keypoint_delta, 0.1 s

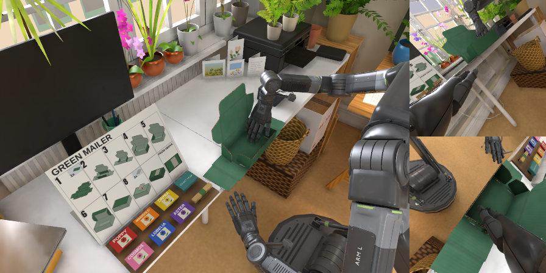R 262 830 940, 29 87 39, -54 49 -68, 29, tips 56 104 74, 27 143 97, 4 153 102, -18 145 97, -40 123 85. L 129 962 535, -11 87 49, 18 50 -85, 29, tips 56 -104 74, 27 -144 97, 4 -154 102, -17 -142 102, -40 -123 85. Base. Camera 1609, -1 69 72, 100 2 0

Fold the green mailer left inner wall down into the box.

R500510499499499495517487517t501500500i500500500m501491510r499500500l500500500 L495501504499497504500502496t500500500i501499499m500499500r499497496l500500500 B500500500
